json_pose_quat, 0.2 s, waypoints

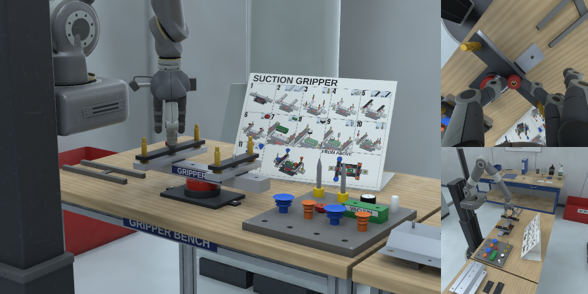R 484 80 140, 3 2 -100, 74 67 3, 25, tips 0 -27 175, 30 104 172, 0 22 177, -30 101 174. Base. Camera -924 -1084 555, 79 57 -24, 58 -81 -1
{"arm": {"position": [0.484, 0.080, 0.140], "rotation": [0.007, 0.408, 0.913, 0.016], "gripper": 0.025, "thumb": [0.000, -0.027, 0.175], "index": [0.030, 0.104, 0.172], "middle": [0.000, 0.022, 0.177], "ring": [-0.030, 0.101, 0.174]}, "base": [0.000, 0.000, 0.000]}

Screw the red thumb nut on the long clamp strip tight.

{"arm": {"rotation": [0.005, 0.323, 0.946, 0.017], "gripper": 0.027, "thumb": [0.000, -0.029, 0.175], "index": [0.030, 0.107, 0.170], "middle": [0.000, 0.023, 0.177], "ring": [-0.030, 0.102, 0.174]}}
